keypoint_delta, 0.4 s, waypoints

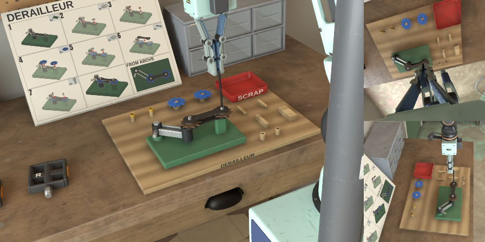R 29 483 977, 2 100 -5, 91 0 41, 3. Base. Camera 1555, -5 53 84, 100 9 0

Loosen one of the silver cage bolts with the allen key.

R504500490499500512490500509 B500500500
